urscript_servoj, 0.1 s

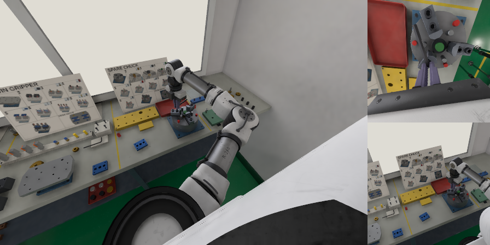R joints 69 89 -80 89 88 -100 91, 749 -235 998, -1 0 -100, -94 -33 1, 7. Torso joints 684. Base. Head -26 49. Camera 241 -34 1473, 60 -29 -75, -44 -90 0
servoj([1.1967, 1.5488, -1.4031, 1.5492, 1.5443, -1.7441, 1.5814])
rq_move(238)
set_torso([0.684])
set_base([0.000, 0.000, 0.0000])
set_head([-0.4504, 0.8485])

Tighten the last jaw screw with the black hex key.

servoj([1.2038, 1.5418, -1.3963, 1.5584, 1.5387, -1.7386, 1.6620])
rq_move(254)
set_base([0.000, 0.000, 0.0001])
